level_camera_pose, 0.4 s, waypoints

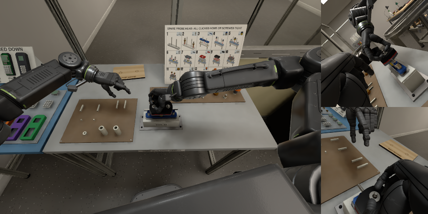R -29 417 306, -37 90 -24, -52 1 85, 8, tips 14 24 89, 15 54 90, 5 36 61, -8 34 54, -18 33 48. L -164 402 364, 43 90 -6, -90 43 12, 46, tips 12 1 103, 13 -79 103, 5 -36 62, -8 -33 55, -18 -32 50. Base. Head -13 53. Camera 535, 0 80 59, 100 0 0
R493604326463590476448501585008t500500500i500500500m500500500r500500500l500500500 L459600341543590494410543512046t500500500i500500500m500500500r500500500l500500500 B500500500 E500500

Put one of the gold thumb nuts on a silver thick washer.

R493604326463590476448501585031t499482513i499521514m499511527r500500501l500500501 Li500501500r500500499
